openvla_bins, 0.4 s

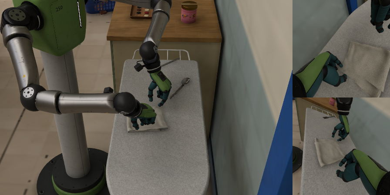R -24 105 1427, -8 73 68, 68 -46 57, 4, tips 15 33 124, 16 61 125, 6 43 75, -10 40 66, -21 39 59. L 40 17 1595, -25 77 59, -84 -47 26, 15, tips 15 -26 124, 15 -69 126, 6 -44 75, -10 -40 66, -22 -39 59. Camera 1924, -1 -78 -62

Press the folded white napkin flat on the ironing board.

123 109 180 119 97 108 0 128 131 128 129 125 128 128 128 128 128 128 128 128 128 129 144 108 127 128 128 128 39 128 128 128 128 128 128 128 128 128 128 128 128 128 128 128
